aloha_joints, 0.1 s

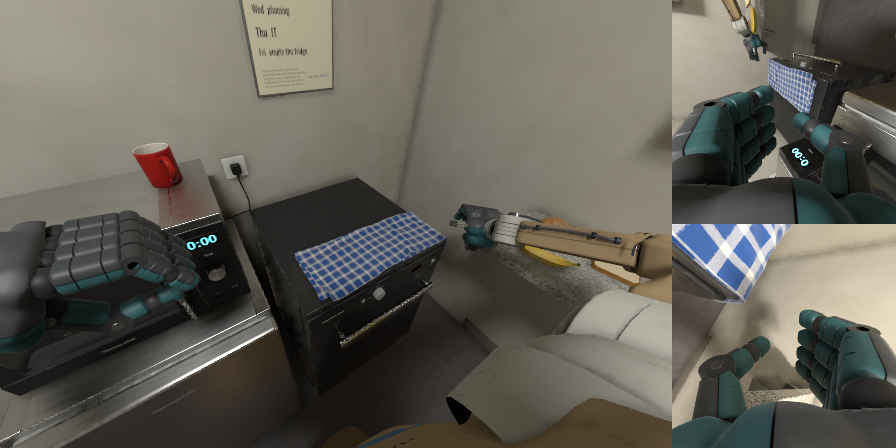R joints -29 79 90 17 -29 85, 391 -812 53, 58 -54 -61, 41 -45 79, 40, tips 0 -34 180, 43 31 184, 14 31 184, -14 31 184, -43 31 184. L joints 32 34 132 94 -90 -12, 391 47 340, 8 -85 -52, -10 51 -86, 26, tips 0 27 180, 43 -24 183, 14 -24 183, -14 -24 183, -43 -24 183. Torso joints 545. Head -31 39. Camera 93 -49 604, 66 -40 -63, -52 -85 0
[0.563, 0.598, 2.301, 1.641, -1.577, -0.213, 0.17, 0.000, 0.027, 0.180, 0.043, -0.024, 0.183, 0.014, -0.024, 0.183, -0.014, -0.024, 0.183, -0.043, -0.024, 0.183, -0.504, 1.371, 1.565, 0.305, -0.514, 1.486, 0.25, 0.000, -0.034, 0.180, 0.043, 0.031, 0.184, 0.014, 0.031, 0.184, -0.014, 0.031, 0.184, -0.043, 0.031, 0.184, 0.545, -0.549, 0.681]

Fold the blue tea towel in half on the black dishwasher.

[0.563, 0.599, 2.301, 1.641, -1.577, -0.213, 0.17, 0.000, 0.028, 0.180, 0.043, -0.024, 0.183, 0.014, -0.025, 0.183, -0.014, -0.025, 0.183, -0.043, -0.024, 0.183, -0.638, 1.547, 1.637, 0.368, -0.494, 1.641, 0.26, 0.000, -0.035, 0.181, 0.043, 0.031, 0.183, 0.014, 0.032, 0.183, -0.014, 0.032, 0.183, -0.043, 0.031, 0.183, 0.545, -0.548, 0.681]
